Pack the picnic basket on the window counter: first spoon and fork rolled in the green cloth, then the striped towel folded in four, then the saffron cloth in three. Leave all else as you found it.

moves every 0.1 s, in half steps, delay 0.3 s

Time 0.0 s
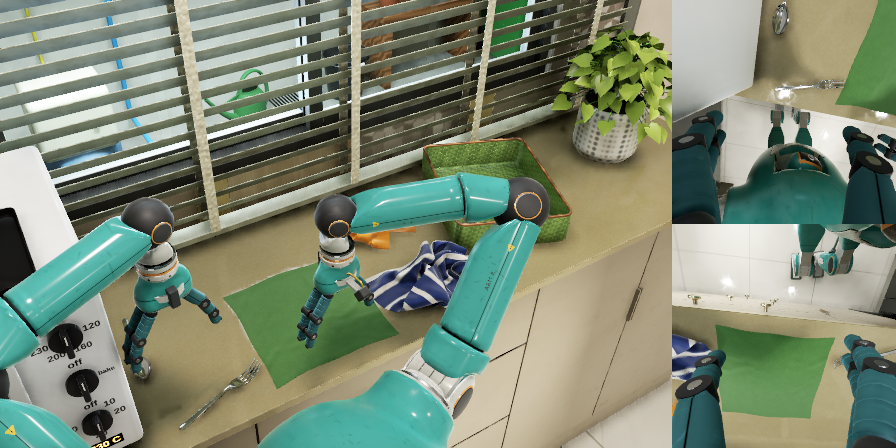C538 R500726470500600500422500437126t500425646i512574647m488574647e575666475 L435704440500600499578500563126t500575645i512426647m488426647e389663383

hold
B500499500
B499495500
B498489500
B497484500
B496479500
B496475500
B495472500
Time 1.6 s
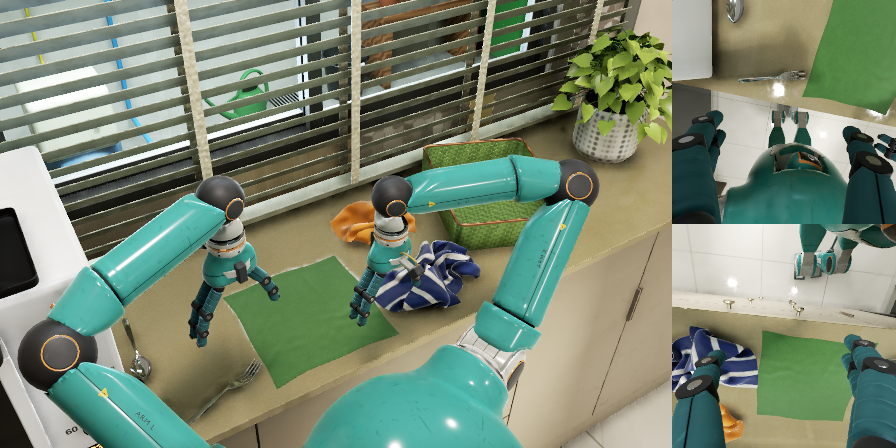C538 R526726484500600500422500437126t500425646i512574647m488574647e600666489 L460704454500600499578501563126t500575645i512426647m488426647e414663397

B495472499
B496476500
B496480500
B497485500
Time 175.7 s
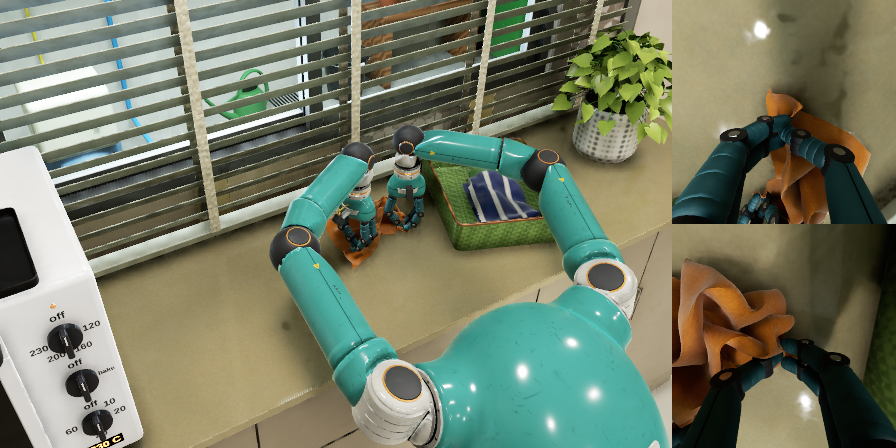C538 R539757580500600500599500511000t500490646i512504647m488504646e611704557 L511752556500600500422500562000t500503643i512499645m488496644e481699487

hold
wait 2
L500502503
hold
hold
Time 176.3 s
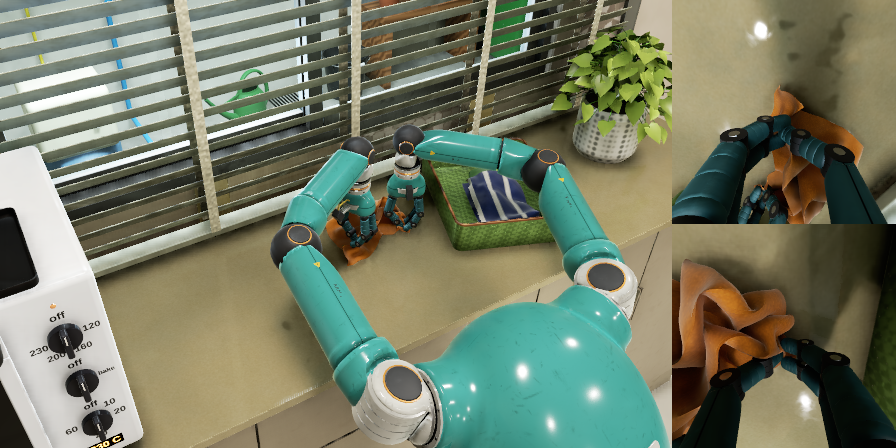C538 R539757580500600500599500511000t500490646i512504647m488504646e611704557 L511750555499600500422500562000t500503643i512499645m488496644e482698487

hold
Lt500498499i500502499m500501500
Lt500508501i500492500m500492501
Lt500519503i500481502m500483503
Lt500523503i500481501m500480502
Li500481501
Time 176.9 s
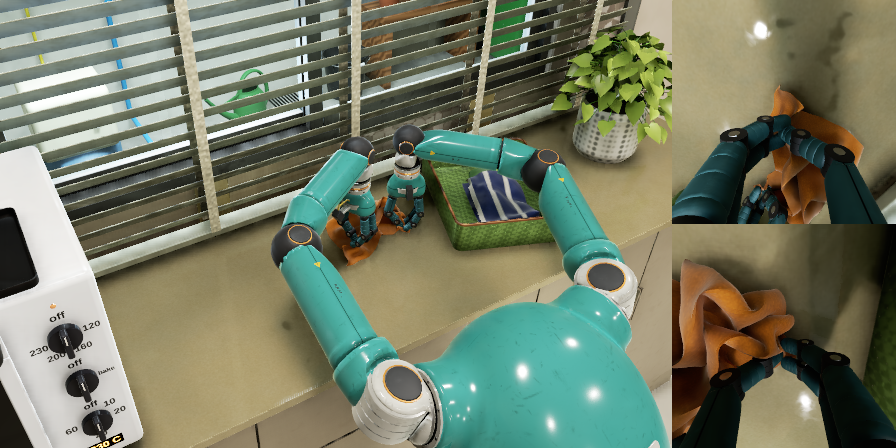C538 R539757580500600500599500511000t500490646i512504647m488504646e611704557 L511750556499600500422500562000t500503643i512499645m488496644e482698487

hold
hold
hold
L498498501
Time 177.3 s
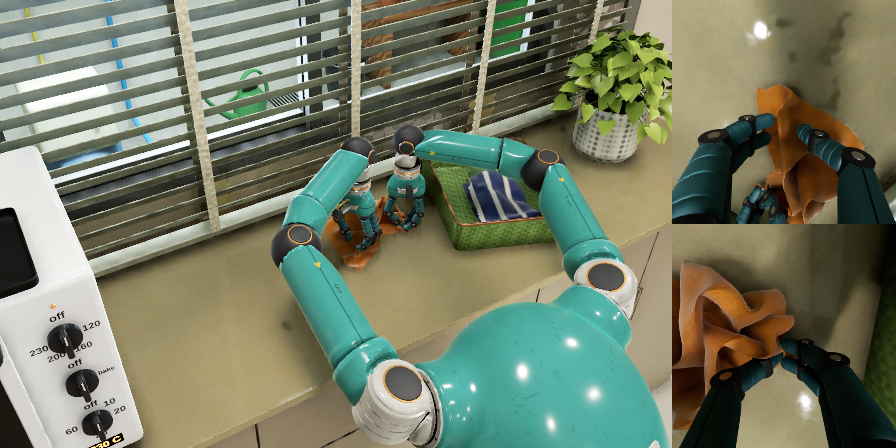C538 R539757580500600500599500511000t500490646i512504647m488504646e611704557 L511750556499600500422500562029t500524646i512480646m488477646e482698487

hold
L499496498
L499496498
L497496500
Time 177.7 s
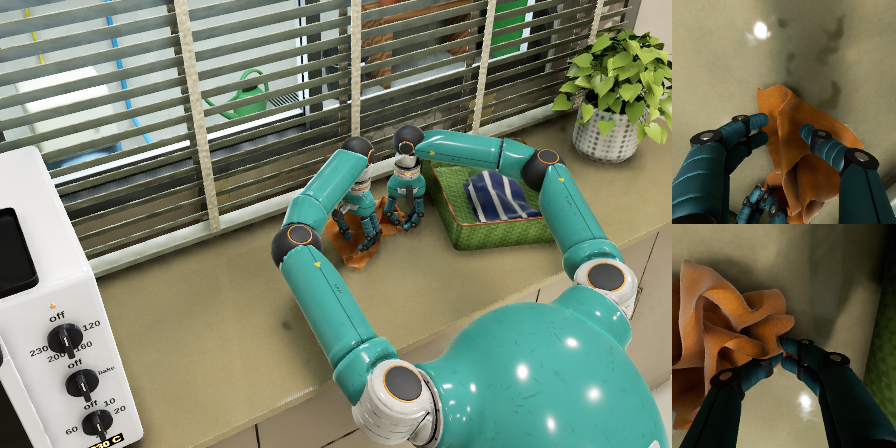C538 R539757580500600500599500511000t500490646i512504647m488504646e611704557 L511750556499600500422500562034t500526646i512475646m488475646e482698487

L497496500
L499496498
L500496500
hold
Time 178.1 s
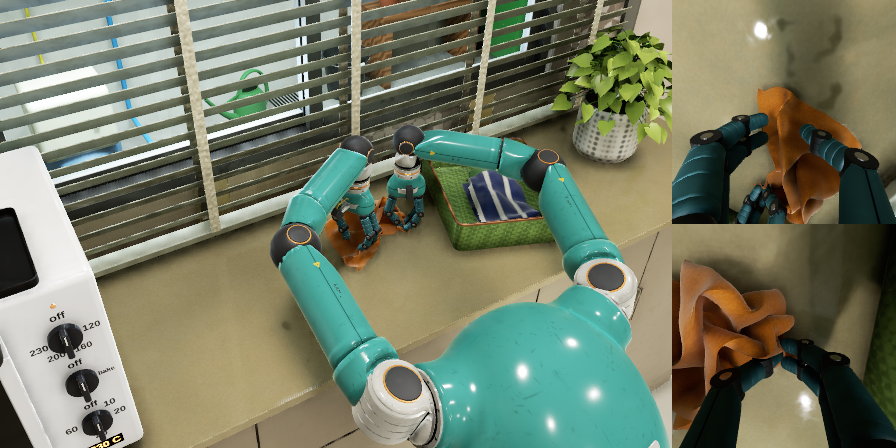C538 R539757580500600500599500511000t500490646i512504647m488504646e611704557 L510749555499600500422500562034t500526646i512475646m488475646e482697487

L500498500
hold
hold
hold
